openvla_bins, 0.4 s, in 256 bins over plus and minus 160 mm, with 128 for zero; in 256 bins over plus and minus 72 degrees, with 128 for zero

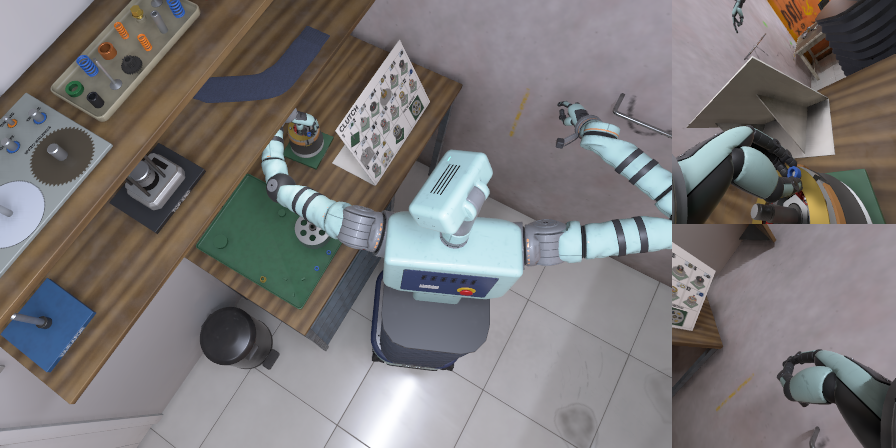R 661 -295 1322, 9 9 99, 1 -100 9, 0, tips 28 65 80, 24 92 102, 4 34 54. L -95 -323 1616, 9 35 93, -99 16 3, 9, tips 13 -26 105, 20 -49 106, 5 -47 105. Base. Camera 2351, -8 -35 -93

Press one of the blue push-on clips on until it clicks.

128 128 128 128 128 128 0 128 128 128 128 128 128 128 128 128 128 129 131 128 128 128 0 128 128 128 129 127 128 128 129 127 128 128 128
